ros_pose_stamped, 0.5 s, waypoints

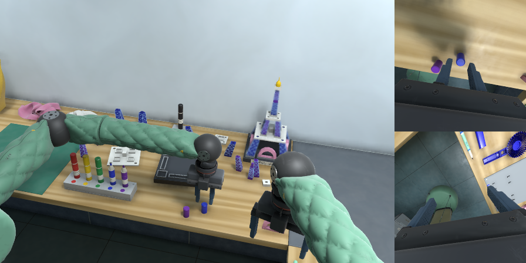R 536 -441 1049, 0 0 -100, 0 -100 0, 110. L 758 -138 858, 0 0 -100, 28 -96 0, 34. Base. Camera -110 -560 1767, 74 39 -55, 48 -87 3
right_pose: {position: {x: 0.5364, y: -0.4413, z: 1.0491}, orientation: {x: -1.000, y: 0.000, z: 0.001, w: 0.001}}
right_gripper: {position: 0.1100}
left_pose: {position: {x: 0.7583, y: -0.1379, z: 0.8579}, orientation: {x: -0.990, y: -0.139, z: 0.001, w: 0.001}}
left_gripper: {position: 0.0339}
base: {forward: 0.0000, left: 0.0000, turn_left: 0.000}

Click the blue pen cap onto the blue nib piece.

right_pose: {position: {x: 0.5369, y: -0.4417, z: 1.0486}, orientation: {x: -1.000, y: 0.000, z: 0.001, w: 0.001}}
left_pose: {position: {x: 0.7598, y: -0.1384, z: 0.8200}, orientation: {x: -0.990, y: -0.139, z: 0.000, w: 0.000}}
